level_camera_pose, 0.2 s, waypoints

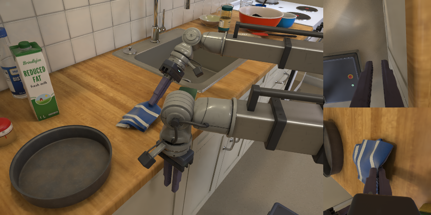R -15 448 637, -51 69 -51, 49 72 48, 2. L 39 521 379, -1 100 1, -73 -1 68, 14. Camera 1398, 2 59 81, 100 -3 0
R496612409449569449549572548002 L510630345499600501427499568014

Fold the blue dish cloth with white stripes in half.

R498616411453575453553566553000
